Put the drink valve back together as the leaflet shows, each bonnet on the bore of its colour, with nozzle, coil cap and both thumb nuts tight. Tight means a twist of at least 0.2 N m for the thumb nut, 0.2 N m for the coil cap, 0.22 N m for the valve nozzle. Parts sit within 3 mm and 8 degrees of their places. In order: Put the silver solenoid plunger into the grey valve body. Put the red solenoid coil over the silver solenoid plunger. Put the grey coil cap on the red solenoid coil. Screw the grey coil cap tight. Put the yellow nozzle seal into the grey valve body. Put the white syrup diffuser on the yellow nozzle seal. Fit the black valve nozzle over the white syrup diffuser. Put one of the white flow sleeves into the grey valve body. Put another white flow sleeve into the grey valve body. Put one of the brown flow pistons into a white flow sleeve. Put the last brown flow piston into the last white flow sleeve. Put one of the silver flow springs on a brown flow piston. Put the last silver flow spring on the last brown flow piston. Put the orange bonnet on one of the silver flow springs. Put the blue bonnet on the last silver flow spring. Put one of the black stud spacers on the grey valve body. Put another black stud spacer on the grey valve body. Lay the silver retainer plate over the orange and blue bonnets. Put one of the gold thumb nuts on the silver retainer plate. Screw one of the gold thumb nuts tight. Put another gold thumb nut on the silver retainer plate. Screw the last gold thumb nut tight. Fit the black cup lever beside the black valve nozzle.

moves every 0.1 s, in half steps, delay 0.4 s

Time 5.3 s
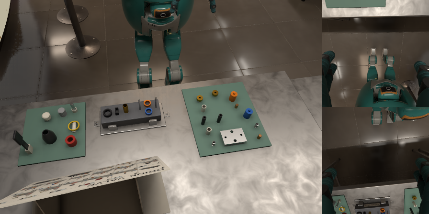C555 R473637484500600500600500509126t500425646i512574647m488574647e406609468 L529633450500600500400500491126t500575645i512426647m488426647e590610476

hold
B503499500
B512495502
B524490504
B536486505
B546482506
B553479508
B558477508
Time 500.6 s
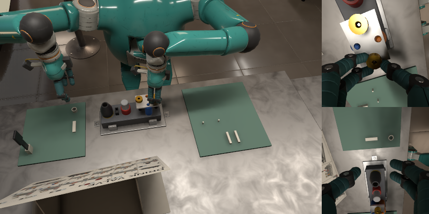C555 R426654373501600501486500599048t500467646i512532646m488532647e370626411 L497675383501600500525500597013t500516645i512481646m488490645e566630406

L494498500499512502500i500528487m500509497
L494498498499512502500
L494498498499512502500
L494498498500512500500
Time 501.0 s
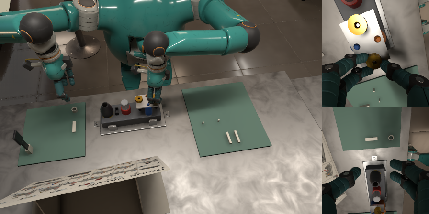C555 R426654373501600501486500599048t500467646i512532646m488532647e370626411 L497675383501600500528500596013t500516645i512481646m488490645e566630406

hold
L494498500
L494498500499502502500
hold
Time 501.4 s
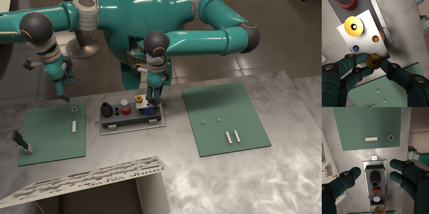C555 R426654373501600500486500599048t500467646i512532646m488532647e370626411 L497675383500600500535500594013t500516645i512481646m488491645e566631406

Li500528486m500506497
E498499
E482498
E453496
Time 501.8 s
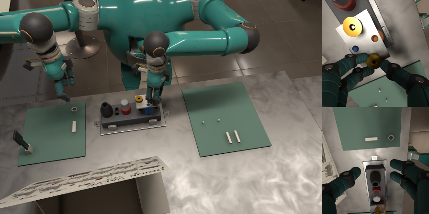C555 R426654373501600501486500599048t500467646i512532646m488532647e370626411 L497675383500600500538500593012t500516645i512481646m488492645e566631406

E419494
E392493
E379492
E385492
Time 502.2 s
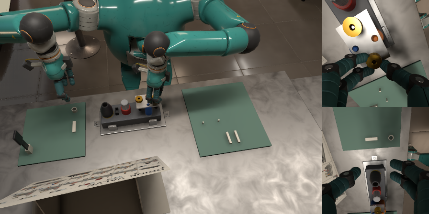C555 R426654373501600501486500599048t500467646i512532646m488532647e370626411 L497675383500600500538500593012t500516645i512481646m488492645e566631406

E408494
E443496
hold
hold
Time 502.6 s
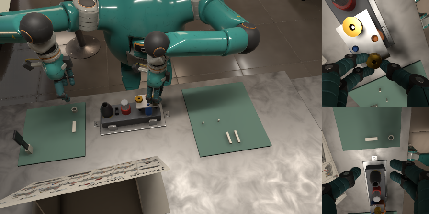C555 R426654373501600501486500599048t500467646i512532646m488532647e370626411 L497675383500600500538500593012t500516645i512481646m488492645e566631406

hold
hold
hold
hold
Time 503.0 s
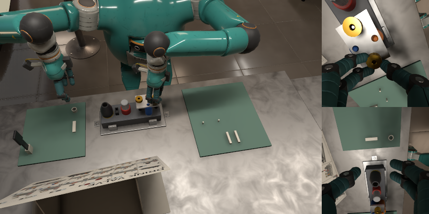C555 R426654373501600501486500599048t500467646i512532646m488532647e370626411 L497675383500600500538500593012t500516645i512481646m488492645e566631406

L498500501500500500500m500505498
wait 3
L500500500
hold
Lt500475487i500530485
hold
Rt500501500i500499500m500499500 Lt500476488i500526488
Rt500505500i500495500m500495500 L496498500t500488495i500515495m500502499
L491496500t500501500i500500501m500499500
Rt500505500i500495500m500494500 L491496500t500502500i500499500m500498500
Rt500503499m500497499 Lt500502500i500497500m500497500
Rt500510497i500493498m500492498 Lt500502499i500496499m500496500
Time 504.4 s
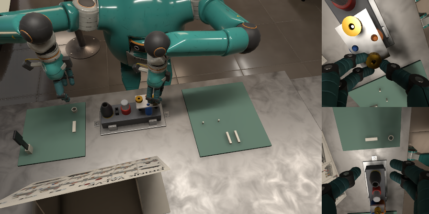C555 R426654373501600501486500599048t500467646i512532646m488532647e370626411 L497675383500600500538500592012t500515645i512480646m488492645e567631406

Rt500504499i500497499m500497499 Lt500505500i500495500m500489501
Rt500508499i500494499m500493499 Lt500505500i500498500m500487501
Rt500496502i500502501m500503501 Li500501500m500487501
Lm500495500
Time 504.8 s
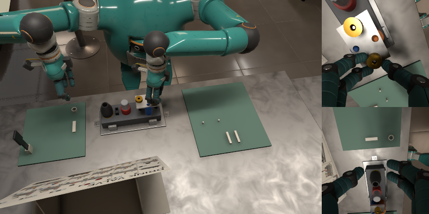C555 R426654373501600501486500599036t500473645i512526646m488526647e370626411 L497675382501600500538500593018t500519646i512479646m488489645e566631406

Lm500500501
L500500500m500502500
hold
L500498500m500501500
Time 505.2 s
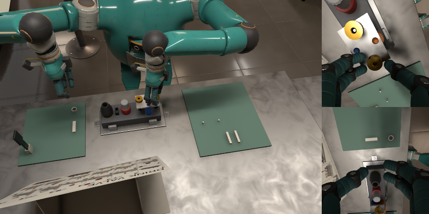C555 R426654373501600500486500599025t500479644i512521645m488521646e369626411 L496674383500600500538500592031t500524645i512476646m488477646e565630406

L500496500
R499500498500502500500 L500492500
R496500497500504500500 L500490500
R490502494500510500500 L500482500
R484502490500518500500 L500474500e498480505
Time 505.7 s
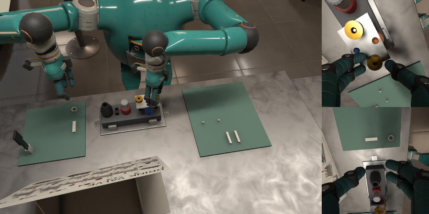C555 R426654373501600501486500599033t500474646i512524646m488525646e370626411 L496674383500600500538500593031t500524645i512477646m488477646e565630406

R477504485500524500500 L504464503e502460513
R471504481500530500500 L510454506e508456516
R467504478500534500500 L522458514
R467504478500536500500 L537472520
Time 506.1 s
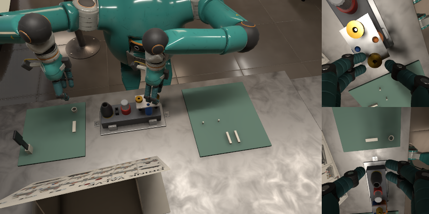C555 R425654372501600501490500600033t500474646i512524646m488525646e369626412 L496672383500600500538500593031t500524645i512477646m488477647e565629406

R467508478501536502500 L546488526
R469504477498536501500 L549490527
R469504477500536500500 L550492529500500500500
R466504477500534500500 L548492530
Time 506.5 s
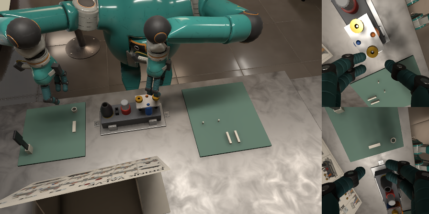C555 R418655368501600501515499599033t500474646i512524646m488525646e367627414 L500662385500600500538500593031t500524645i512477646m488477647e569621410

R466504477501534502500 L548492530
R469502477501536502500 L547492528
R469504477498536501500 L547492528e543494532
R467506478498536501500 L547492528e544494536
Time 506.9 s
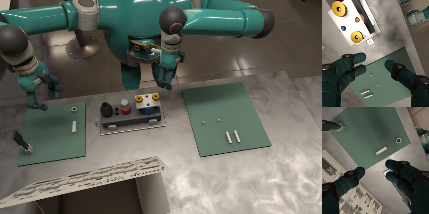C555 R412656363501600500538499592033t500474646i512524646m488525646e366627415 L509661390500600499538501593031t500524645i512477646m488477647e577621414

R467504478500534500500 L547492528e542498535
R467502478500534500500 L547492528e542500535
R466506477498536501500 L543492524e536500533
R466506477498536501500 L536494518
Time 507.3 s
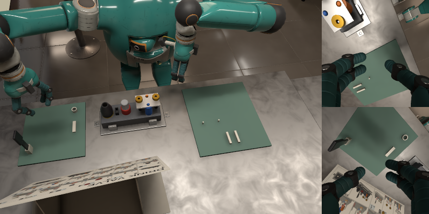C555 R404657358501600500564499577033t500474646i512524646m488525646e366628415 L521659397500600499538501592031t500524645i512477646m488477647e590621422

R467506478501536502500 L527496514
R467502478501534502500 L516496510
R468502476500534500500 L507500505
R468504476500536500500e506496495 L503500501
